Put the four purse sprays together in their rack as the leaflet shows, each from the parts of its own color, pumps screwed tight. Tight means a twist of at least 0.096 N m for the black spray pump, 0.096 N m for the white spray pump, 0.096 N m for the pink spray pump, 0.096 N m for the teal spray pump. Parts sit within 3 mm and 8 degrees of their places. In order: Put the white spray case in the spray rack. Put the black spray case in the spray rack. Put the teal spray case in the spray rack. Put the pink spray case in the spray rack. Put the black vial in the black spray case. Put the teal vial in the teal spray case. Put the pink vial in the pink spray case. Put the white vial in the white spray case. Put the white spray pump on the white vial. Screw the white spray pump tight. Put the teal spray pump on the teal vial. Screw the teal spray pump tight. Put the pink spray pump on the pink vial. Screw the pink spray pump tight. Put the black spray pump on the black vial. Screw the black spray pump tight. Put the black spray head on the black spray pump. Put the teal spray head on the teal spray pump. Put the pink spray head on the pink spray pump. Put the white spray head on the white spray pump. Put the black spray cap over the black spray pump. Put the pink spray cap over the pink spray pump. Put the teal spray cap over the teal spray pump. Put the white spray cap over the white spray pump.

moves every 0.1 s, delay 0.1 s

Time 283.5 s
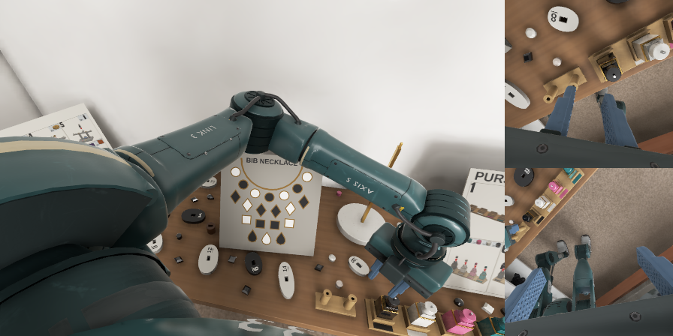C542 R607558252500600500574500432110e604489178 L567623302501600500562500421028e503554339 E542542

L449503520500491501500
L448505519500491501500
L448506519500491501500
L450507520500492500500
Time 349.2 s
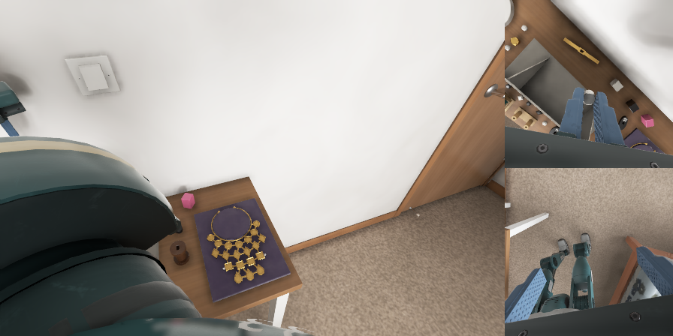C542 R607557252500600500574500432110e604488178 L374582359486598512565500576014e396507281 E542542

L500500500 B502498520
B504496535
B506494548
B508493558
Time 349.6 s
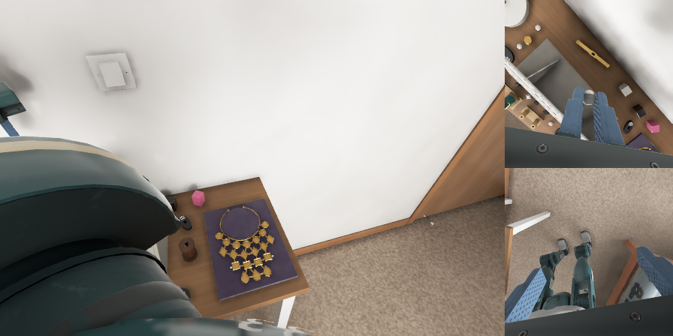C542 R607557252500600500574500432110e603489176 L374582359486598512565500576014e397507283 E542542

B509492566
B509492571
B509492572
L500500500 B509492571
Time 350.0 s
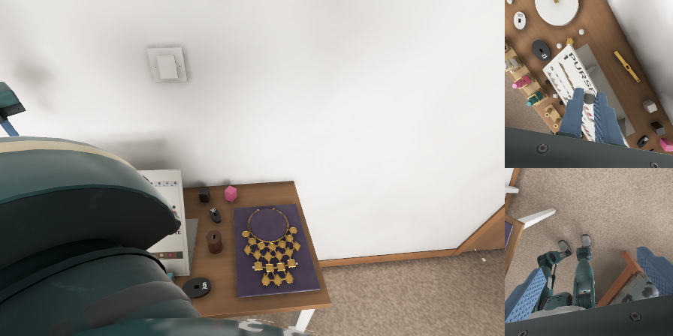C542 R607558252500600500574500432110e602488175 L374582359486598512565500576014e397507284 E542542

B508492565
B507493559
B506494547
B505496535
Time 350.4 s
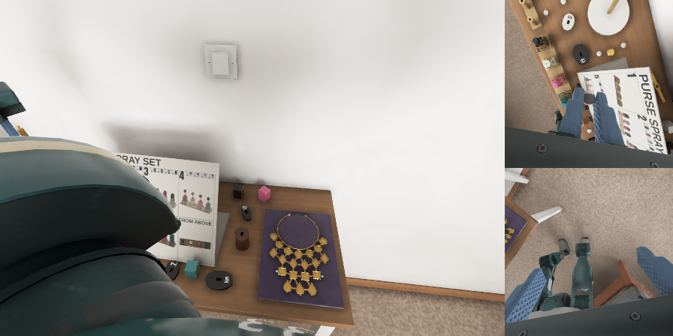C542 R607558252500600500574500432110e603488176 L374582359486598512565500576014e397507283 E542542

B503498520
hold
hold
hold
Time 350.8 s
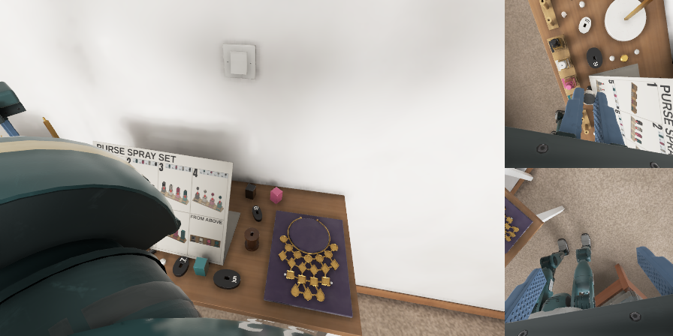C542 R607558252500600500574500432110e604488178 L374582359486598512565500576014e396507281 E542542

hold
hold
L496516496500496500500
L492532491500492500500
